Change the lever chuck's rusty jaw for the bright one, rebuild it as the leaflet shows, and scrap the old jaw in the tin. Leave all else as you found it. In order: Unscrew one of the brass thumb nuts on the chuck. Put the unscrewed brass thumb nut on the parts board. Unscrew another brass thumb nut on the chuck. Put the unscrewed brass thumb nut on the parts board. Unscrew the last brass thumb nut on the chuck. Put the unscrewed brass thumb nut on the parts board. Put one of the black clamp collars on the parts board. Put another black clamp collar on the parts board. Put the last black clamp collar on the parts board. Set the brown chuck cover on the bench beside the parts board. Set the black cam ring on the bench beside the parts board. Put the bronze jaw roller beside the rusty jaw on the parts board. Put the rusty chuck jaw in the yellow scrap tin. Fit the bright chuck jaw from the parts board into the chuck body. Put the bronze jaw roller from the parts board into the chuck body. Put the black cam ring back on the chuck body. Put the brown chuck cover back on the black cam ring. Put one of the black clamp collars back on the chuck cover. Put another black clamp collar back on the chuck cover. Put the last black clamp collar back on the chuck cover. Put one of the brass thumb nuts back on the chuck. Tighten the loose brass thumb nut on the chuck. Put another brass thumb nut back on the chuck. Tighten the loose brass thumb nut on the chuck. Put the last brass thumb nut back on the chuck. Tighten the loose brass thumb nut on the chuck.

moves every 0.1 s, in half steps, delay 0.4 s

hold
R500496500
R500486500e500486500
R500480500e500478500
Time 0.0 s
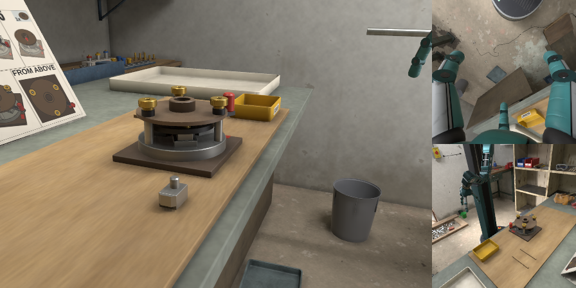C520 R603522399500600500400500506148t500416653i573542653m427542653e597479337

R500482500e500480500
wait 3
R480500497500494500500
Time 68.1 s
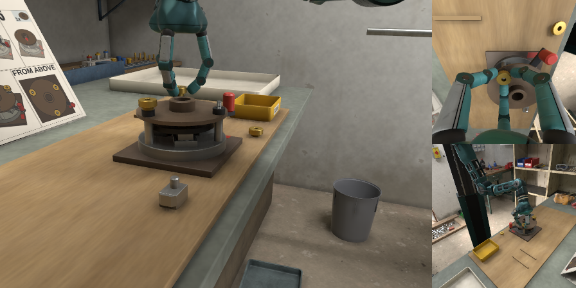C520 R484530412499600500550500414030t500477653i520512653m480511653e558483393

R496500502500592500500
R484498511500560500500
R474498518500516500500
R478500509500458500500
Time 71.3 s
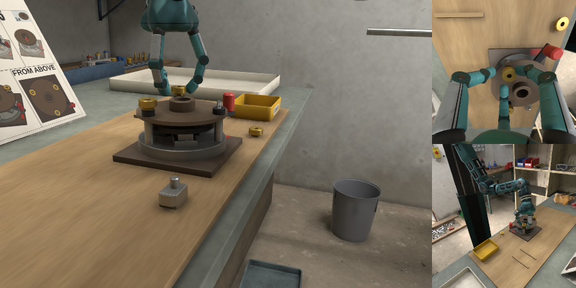C520 R481530411502600499578498437039t500474652i527515654m477513653e558483395

R507500498502616501500
R498498496502624501500i498499499
R496498499502626501500i501500500
R494498501500626500500i501501501
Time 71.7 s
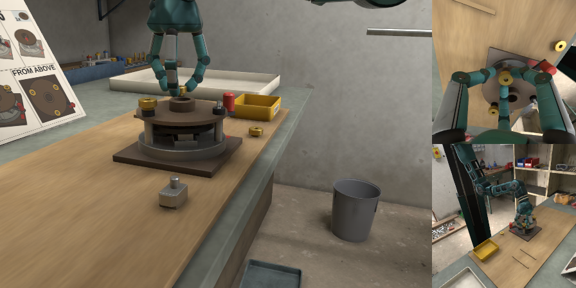C520 R484530413501600499572499430031t500474652i517510650m477513653e561484394

R495498504501618498500i502501501
R484498511501578498500i502501501
R472498517501524498500i502501501
R476498509500460500500i501500500
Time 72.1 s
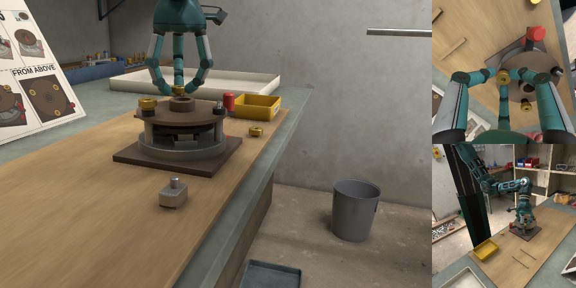C520 R484530412499600499492499400032t500474652i517510650m477513653e549478393

R487498498500412500500
R495500494500386500500i493496498
R500500497502380501500i492495498
R500500500500378503500i491495497
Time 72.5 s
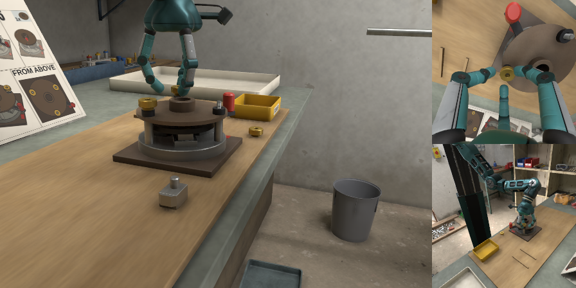C520 R481530413500600499469500405040t500474652i528516654m477513653e541472394

R497500500499378504500i490494497
R492500497499380504500i490494496
R491500496501396506500i489494496
R506500502502470504500i489493496
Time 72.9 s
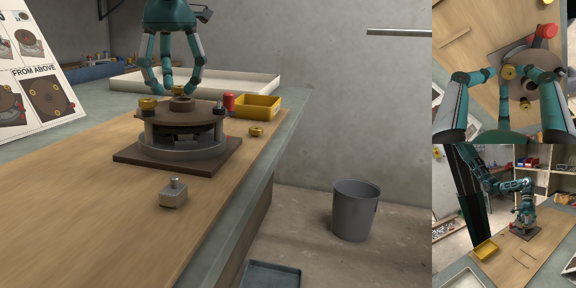C520 R481530411502600499556498417039t500474652i527516654m477513653e553480393

R523500510500550503500i488493496
R519500504500596503500
R507498498502610501500
R498498496502612501500i498499500
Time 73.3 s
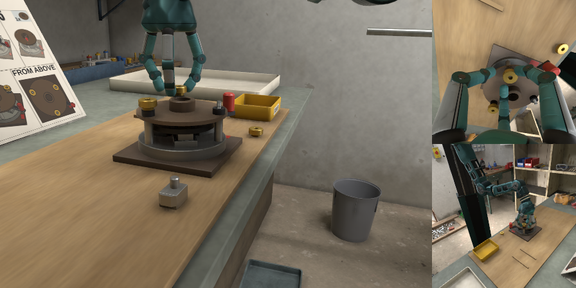C520 R482530412501600500585499448035t500474652i522513652m477513653e560484395

R495500496502610501500i499500500
R496500499501610498500i501500500
R497498500501604498500i502501501
R497498500501578498500i502501501
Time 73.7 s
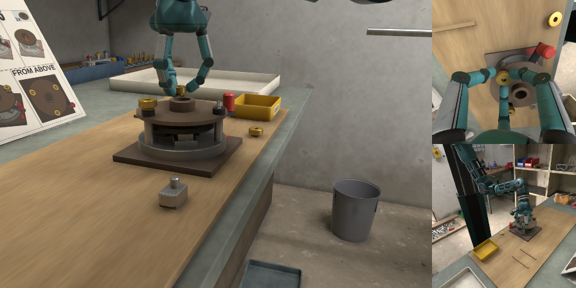C520 R484530412500600499526499403032t500474652i517510651m477513653e555482393

R500498500501546498500i502501501
R502498501500520500500i503502501
Ri503502501
hold
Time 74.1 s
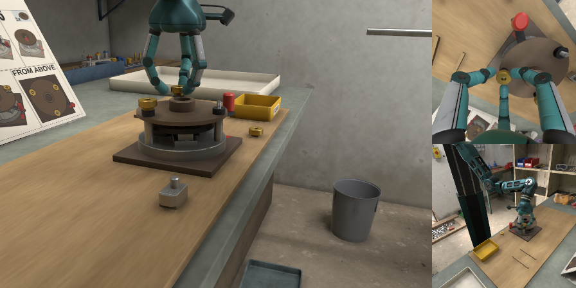C520 R484530412500600500467500406033t500474652i519511651m477513653e544475393

hold
R486500509
R474500518500492500500
R476500512500454500500
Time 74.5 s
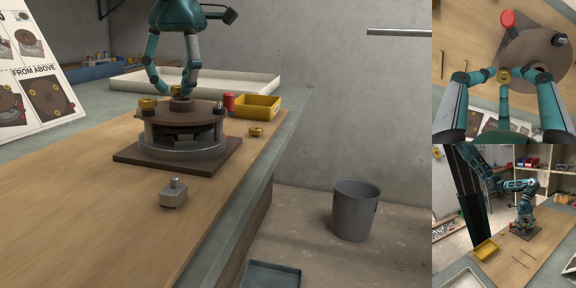C520 R484530412500600500459500409035t500474652i522513652m477513653e542474393

R488500499500412500500
R498500493502388501500i493496498
R502500497500382503500i492495498
R501500498500382503500i491495497
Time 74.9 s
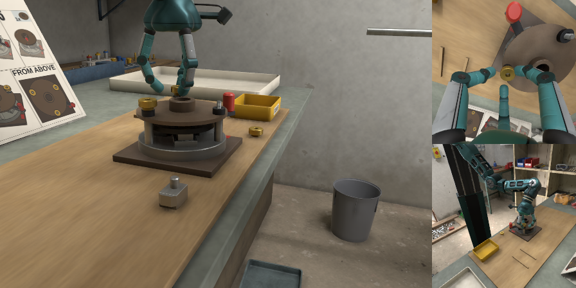C520 R481530414501600499470500405040t500474652i529516654m477513653e541472394

R497500500500380503500i490494497
R492500497500380503500
R494500495500394503500i489494496
R509500502499462504500i489494496
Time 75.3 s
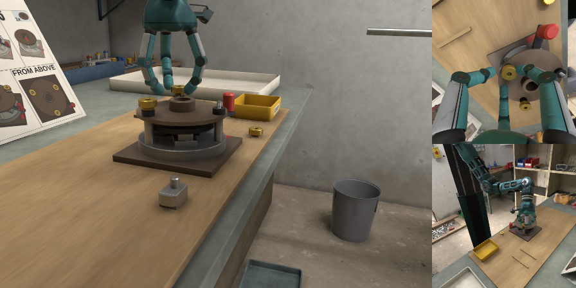C520 R481530412501600499556499417040t500474652i527516654m477513653e553481394

R527498508500540503500i489493496
R524498505500594503500
R508498496502616501500
R498500496500626500500i503502502
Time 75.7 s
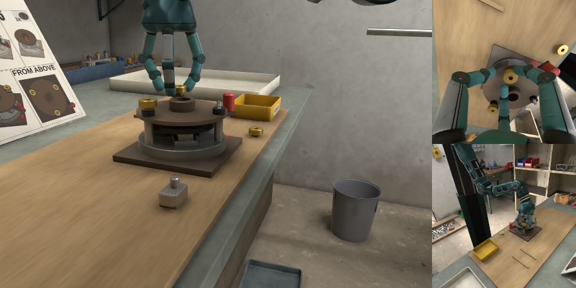C520 R482530412501600500587499451035t500474652i522513652m477513653e561484396

R496500499501628498500i506503503
R496500502501628498500i506504502
R496498502501618498500
R486498512501578498500i502501500
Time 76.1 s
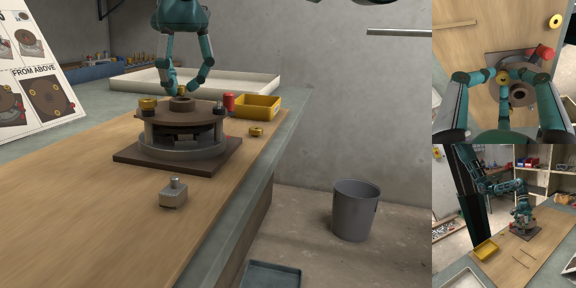C520 R484530412500600499536499407032t500474652i517510650m477513653e556482393

R476498519501524498500
R479500512501460498500
R488500499500412500500i496498499
R498500493500386500500i492496498
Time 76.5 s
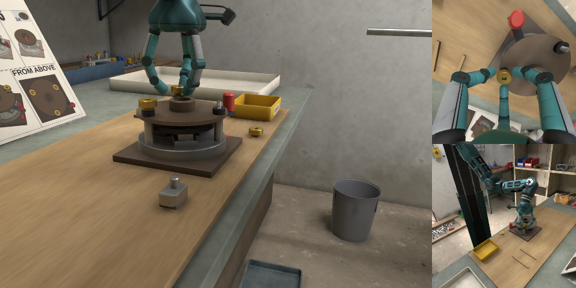C520 R482530413500600500459500409037t500474652i524514653m477513653e542473394

R501500496502380501500i491495498
R500500497500380503500i490494498
R498500499500380503500i490494497
R494500495500380503500i489494497
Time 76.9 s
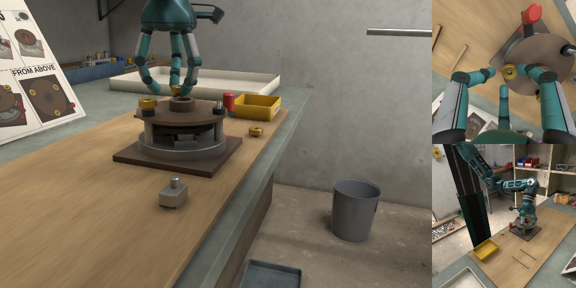C520 R480530412501600499507499400040t500474652i529517654m477513653e546476393

R494500495501394506500i489494496
R508498503501462506500i489493496
R523498510500538503500i488493496
R521498506500592500500
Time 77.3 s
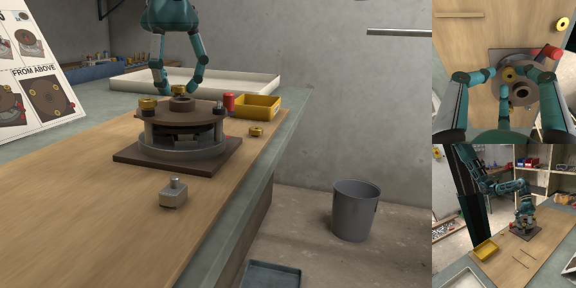C520 R481530411502600500578498438039t500474652i527515654m477513653e558483395

R507498498502614501500
R498498496502624501500i499500500
R497498498503626500500i502501501
R497498500501628498500i502501501
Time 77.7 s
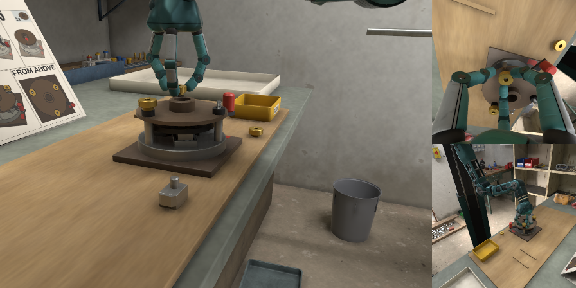C520 R484530413501600499572498430031t500474652i517510650m477513653e561484395

R495498504501620498500i503502501
R484498511501578498500i503502501
R475496516501524498500i503502501
R480498510500458500500
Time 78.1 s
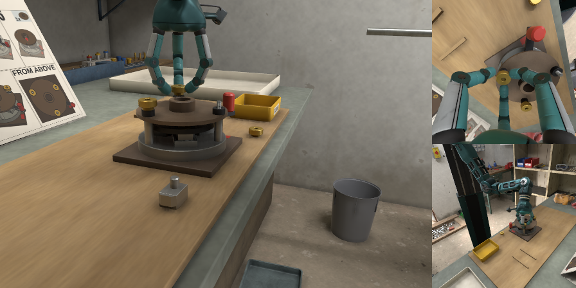C520 R484530412500600499481499402033t500474652i519511651m477513653e548478393

R490500497500410500500
R498502493502386501500i494496498
R501502496502380501500i493496498
R501502498502380501500i492495497
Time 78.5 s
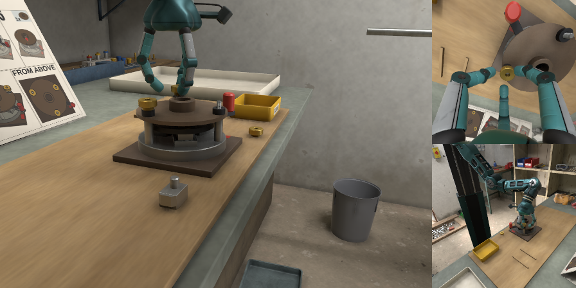C520 R481529414500600499469499405040t500474652i528516654m477513653e541472394

R497500500500380503500i491495497
R494500498500380503500i491495497
R494498495501394506500i490494497
R509500502501462506500i489494497
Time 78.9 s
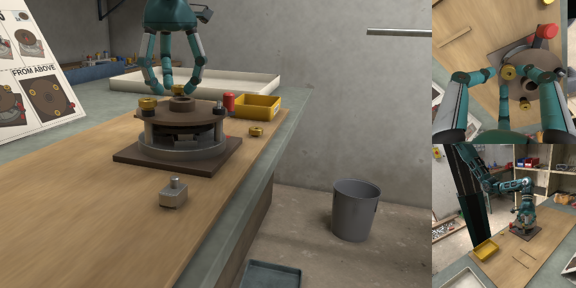C520 R481530411502600499546499411040t500474652i527516654m477513653e553480393

R526500509500538503500i489493496
R522500507500592500500
R508498499502616501500i495497498
R498498496502624501500i503502502
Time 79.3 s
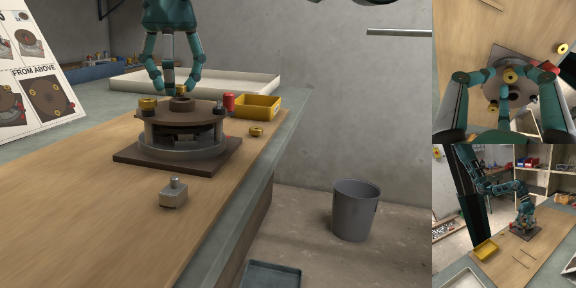C520 R482530411501600500589499455037t500474652i525514653m477513653e561484395

R496498499503626500500i506503503
R497498500501626498500i506504502
R496498502501618498500
R486498512501578498500i502501500
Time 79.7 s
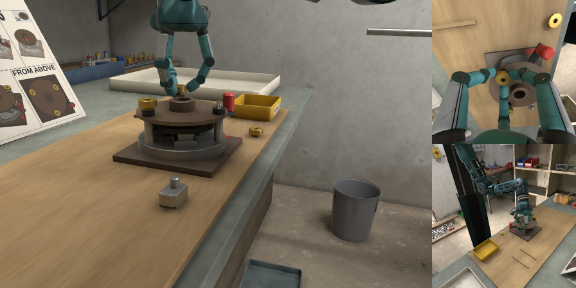C520 R484530412500600499536499407032t500474652i517510650m477513653e556482393

R476498519501524498500
R480500510500460500500
R488500496500412500500
R496500492500386500500i493496499
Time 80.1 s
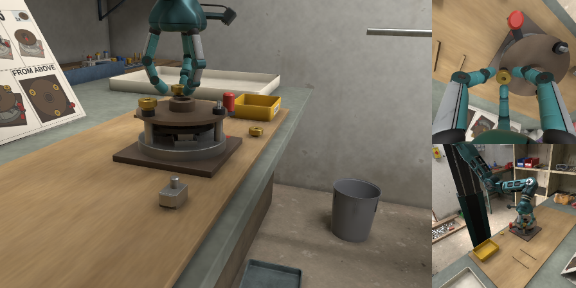C520 R483530413500600500461500408036t500474652i523513652m477513653e542473394

R501500496502380501500i492496498
R501500498500380503500i492495498
R498500499500380503500i491495498
R494500498500380503500i490494497
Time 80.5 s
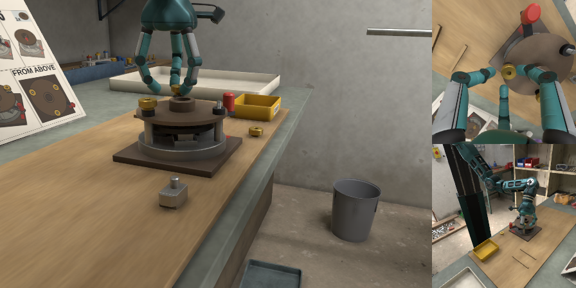C520 R480530412501600499507499400040t500474652i528516654m477513653e546476393

R492500497501394506500i490494497
R509498502501468506500i489494497
R525498507500550503500i489493496
R520500503502598501500i490494497
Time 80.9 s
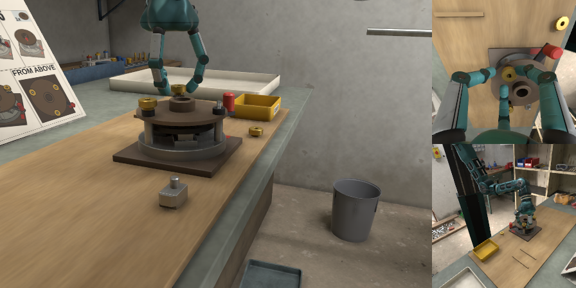C520 R481530411502600500584498445039t500474652i527515654m477513653e558483395

R506498499502610501500i495497498
R498498499502612501500i503502501
R498498499502612501500i505503501
R497498500501610498500i505503501
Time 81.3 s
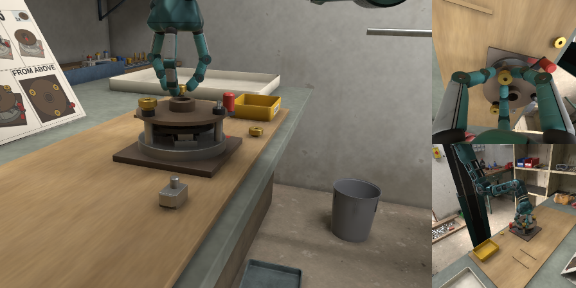C520 R484530412501600499568499427031t500474652i517510651m477513653e561484394

R497498500501604498500i504502501
R499498502501578498500
R500500500501546498500
R500500500501520498500
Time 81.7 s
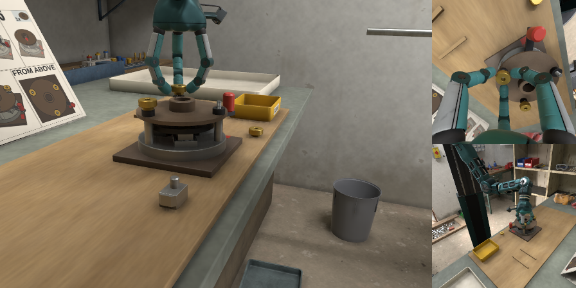C520 R484530412500600499497499400034t500474652i521512652m477513653e549478393

hold
hold
R500500500
R499500502
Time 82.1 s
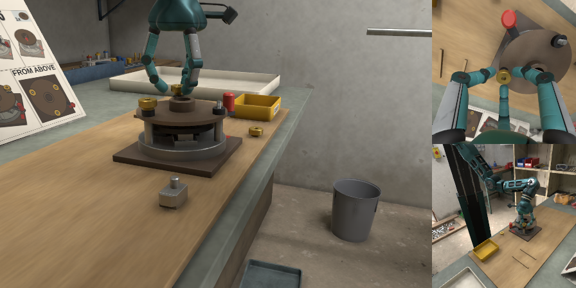C520 R484530412500600500459500409036t500474652i523513652m477513653e542474393

R486500512
R473500519499492502500
R477500510499454502500
R488500499499412502500
R498500493500388500500i493496499
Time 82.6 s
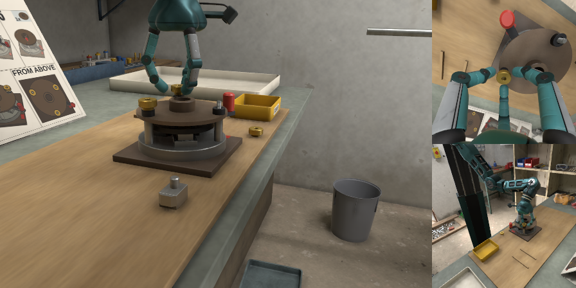C520 R483530413500600501458501409036t500474652i523513652m477513653e541473394

R501500496502382501500i492495498
R501502498500380503500i490495498
R500500500500380503500i490494497
R495500496500380503500i489494497
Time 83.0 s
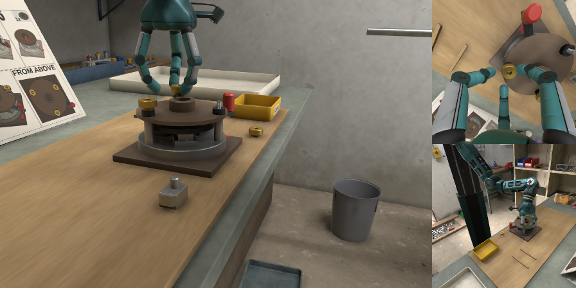C520 R480529412501600499507499400041t500474652i529517654m477513653e547476393

R494500495499396504500i489494497
R509500502499464504500i489494496
R524500508500540503500i489493496
R522500504502592501500
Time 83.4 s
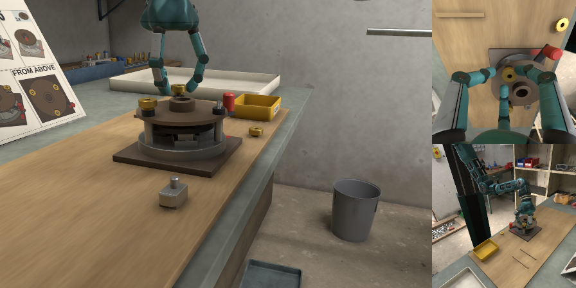C520 R481529411502600500579498438039t500474652i526515654m477513653e558483395

R508498496502616501500
R499498494500626500500i503502501
R497498498500628500500i504503502
R497500500501628498500i505503502
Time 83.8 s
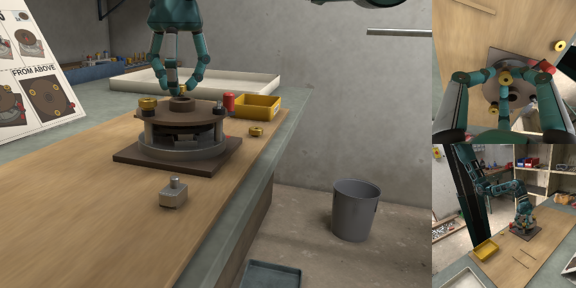C520 R484530413501600499572499431031t500474652i517510650m477513653e561484395

R498500503502620497500i504502501
R486498512502578497500
R476496519501524498500
R480498510500460500500
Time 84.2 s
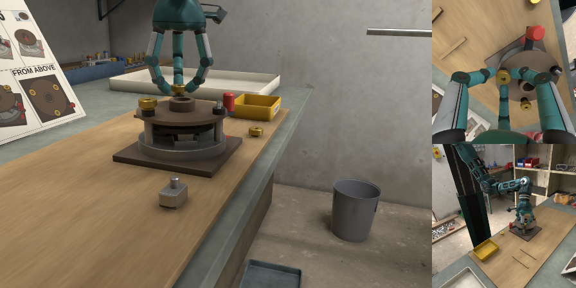C520 R484530412499600499492499400034t500474652i520512652m477513653e549478393

R490498497499412502500
R499500492500386500500i493496499
R502500494502380501500i492495498
R501500498502378501500i492495498
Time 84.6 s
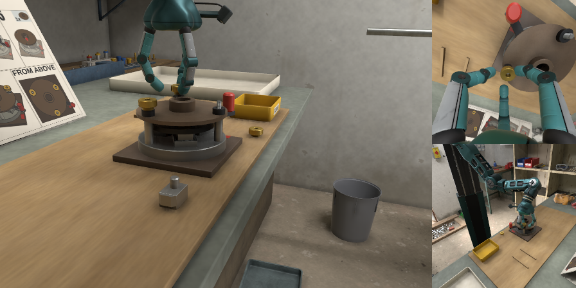C520 R481529414500600499469500405040t500474652i529516654m477513653e541472394

R498500499500380503500i491495497
R495500496500380503500i491495497
R494500495499394504500i490494497
R509498502501460506500i490494497
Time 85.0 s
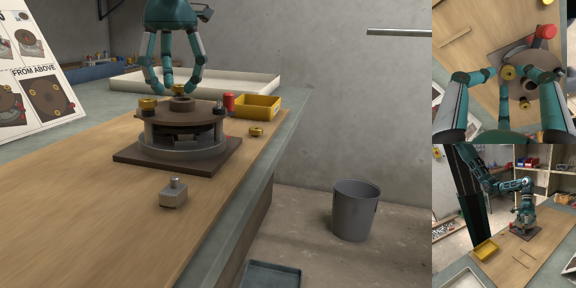C520 R481529411502600499547499411039t500474652i527516654m477513653e553481393

R524498508502538504500i489494497
R522500504500594500500i491495497
R508500499500616500500
R498498499502624501500i503502501
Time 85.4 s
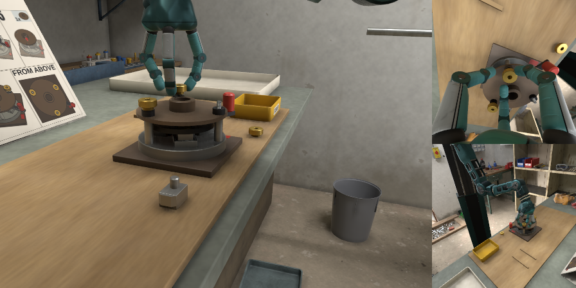C520 R482529411501600500589499455037t500474652i524514653m477513653e561484396

R497498500503626500500i506503502
R497500500501628498500i506504502
R496500502501618498500
R484498511502576497500
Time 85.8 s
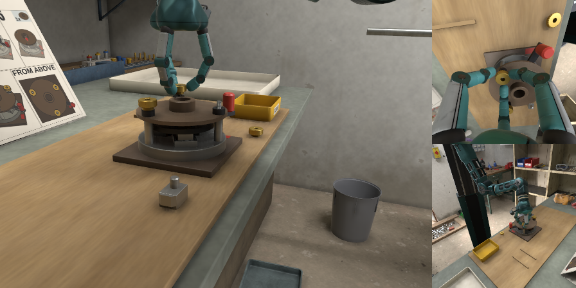C520 R484529412499600499525499403032t500474652i518510651m477513653e556482393

R474498518501524498500
R477500510500460500500
R490500497500412500500i497498499
R499500492500386500500i493496498
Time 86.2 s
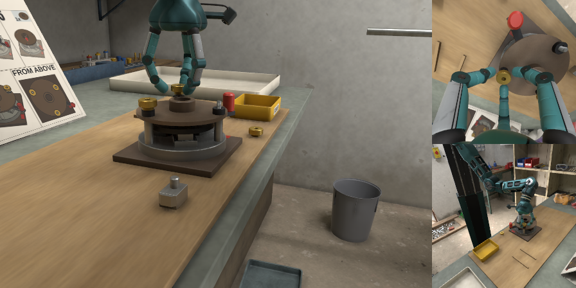C520 R483529412500600500461500408036t500474652i523513653m477513653e542473394

R504500495502380501500i492495498
R501500498500380503500i492495498
R498500499500380503500i491495497
R495500496500380503500i491495497
